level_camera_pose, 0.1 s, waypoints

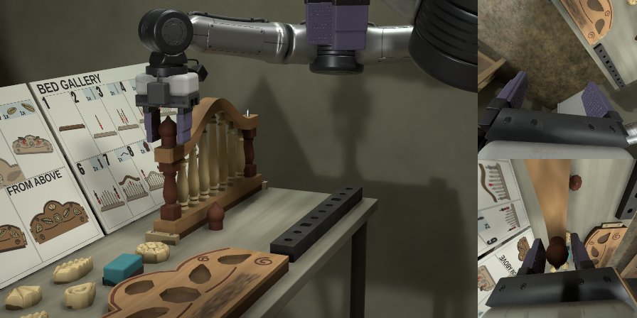R -121 237 1237, 0 100 0, 95 0 -31, 44. L 115 56 909, 0 100 0, -19 0 98, 94. Base. Camera 419, 0 22 98, 100 1 0
R470559559500600500595500469044 L529514477500600500481500598094 B500500500

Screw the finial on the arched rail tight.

R470559559500600500592500538044
